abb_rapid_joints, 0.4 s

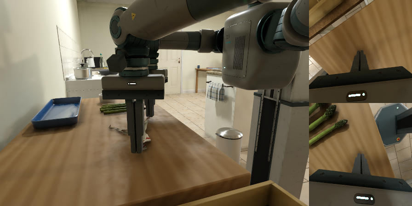R joints 93 8 -96 106 -89 83 -148, 488 73 27, 0 0 -100, -91 41 0, 2. L joints 103 59 -110 114 93 -79 -47, 542 347 32, 0 0 -100, 98 -18 0, 2. Torso joints 674. Base. Camera 539 742 235, -10 -96 -24, -99 11 -2
T_ROB_R: MoveAbsJ [92.8,7.7,-96.4,106.0,-89.2,83.3,-147.9], vmax, fine, tool0;
T_ROB_R: g_MoveTo 2.0;
T_ROB_L: MoveAbsJ [103.3,59.1,-110.2,113.7,92.7,-79.2,-47.2], vmax, fine, tool0;
T_ROB_L: g_MoveTo 1.9;
Set_torso [673.6];
Set_base [0.0,0.0,0.0];

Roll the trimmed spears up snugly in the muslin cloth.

T_ROB_R: g_MoveTo 3.2;
T_ROB_L: MoveAbsJ [103.0,58.0,-109.9,114.9,92.5,-79.1,-44.9], vmax, fine, tool0;
T_ROB_L: g_MoveTo 3.0;
Set_base [0.0,0.1,0.0];
